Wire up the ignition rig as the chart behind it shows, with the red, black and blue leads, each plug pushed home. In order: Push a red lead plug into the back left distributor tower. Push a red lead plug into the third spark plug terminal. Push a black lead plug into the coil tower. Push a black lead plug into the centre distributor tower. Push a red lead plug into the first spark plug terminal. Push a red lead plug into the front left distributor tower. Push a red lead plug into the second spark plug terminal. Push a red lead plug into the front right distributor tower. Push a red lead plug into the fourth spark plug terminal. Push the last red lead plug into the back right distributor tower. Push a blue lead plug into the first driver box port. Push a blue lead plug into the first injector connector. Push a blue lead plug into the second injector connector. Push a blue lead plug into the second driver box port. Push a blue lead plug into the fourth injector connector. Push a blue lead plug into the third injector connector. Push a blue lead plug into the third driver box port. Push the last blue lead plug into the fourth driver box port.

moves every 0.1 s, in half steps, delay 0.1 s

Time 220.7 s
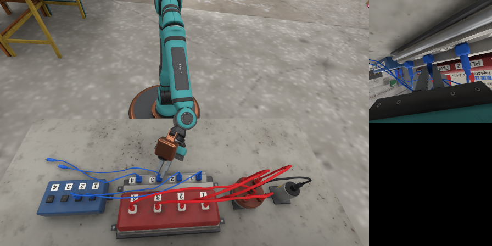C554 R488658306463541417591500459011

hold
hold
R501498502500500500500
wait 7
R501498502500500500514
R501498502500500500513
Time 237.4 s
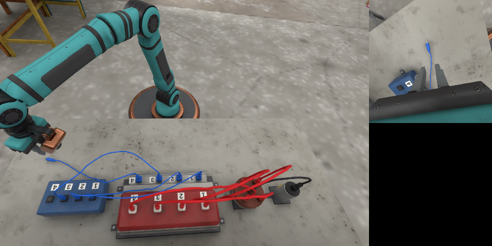C554 R384651325487599502518500598024

R473554507506486550500
R478550505503490536500
R486540504501494522500
R492526503
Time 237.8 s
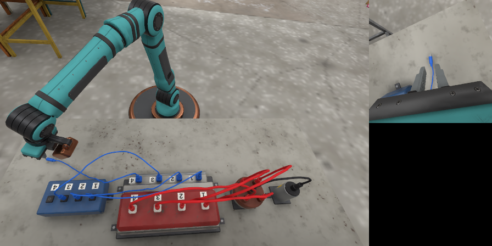C554 R379659326461592504510500599024

R496514502
hold
hold
hold
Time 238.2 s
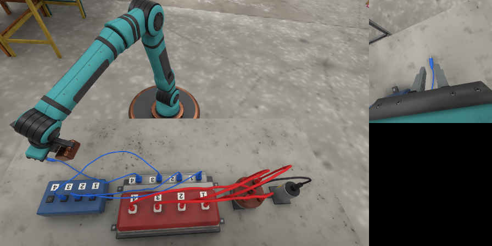C554 R378662326458591504510500600024

hold
R496512502500504500500
R492528505500508500500
R484548506502512500500
R481560506502516500500
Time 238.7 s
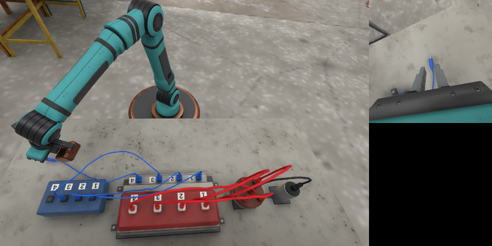C554 R377665326458591505512500599024

R482558504
R486550504500508500500
R493534505
R495522505
